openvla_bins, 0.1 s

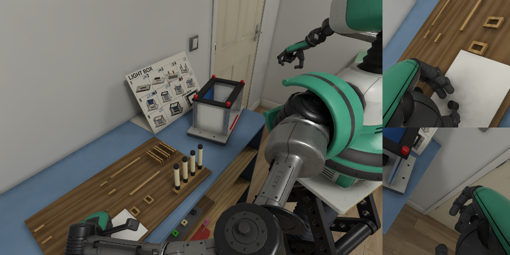R 467 -285 1054, 0 80 61, -77 -38 51, 30, tips 16 16 107, 16 78 108, 7 43 74, -10 40 66, -21 39 60. L -240 320 634, 1 79 61, 35 57 -75, 29, tips 15 -25 124, 23 -68 125, 6 -68 125, -10 -40 66, -21 -39 59. Base. Camera 1554, -1 -80 -60

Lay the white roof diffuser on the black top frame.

128 128 128 128 128 128 80 128 128 128 128 128 128 128 128 128 128 128 128 128 128 128 128 129 128 128 128 128 75 128 128 128 128 128 128 128 128 128 128 128 128 128 128 128 128 128 128
